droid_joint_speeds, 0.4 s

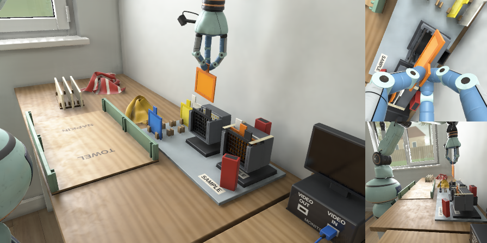R joints 22 37 71 6 69 -13, 561 -210 274, 2 7 -100, 98 -20 1, 0, tips 0 -9 146, 5 5 144, -6 5 144. Torso joints 313. Base. Camera -48 -741 462, 63 65 -41, 72 -69 2

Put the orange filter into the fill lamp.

[0.04, 0.08, 0.09, 0.02, -0.16, -0.07, 0.83, 0.000, 0.003, -0.003, 0.002, 0.000, 0.002, -0.003, -0.001, 0.001, 0.000, 0.000, 0.000, 0.000]
